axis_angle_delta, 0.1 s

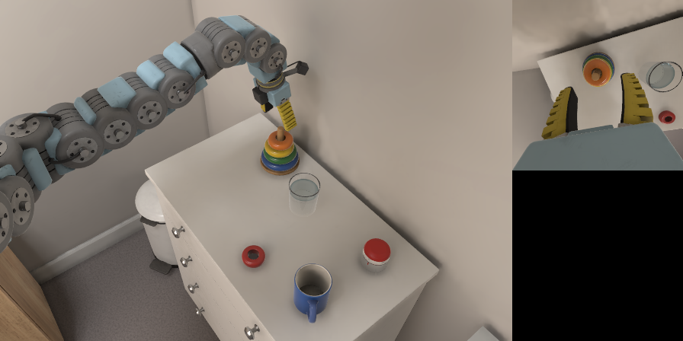R 535 -589 181, 8 -19 -98, -92 -39 0, 73. Base. Camera -307 -343 948, 65 -14 -74, -23 -97 -2

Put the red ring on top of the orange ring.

position: -1.6 1.7 -1.3; rotation: 0.83 0.56 0.00 0.5; gripper: 7.2
base: 0.0 0.0 0.0
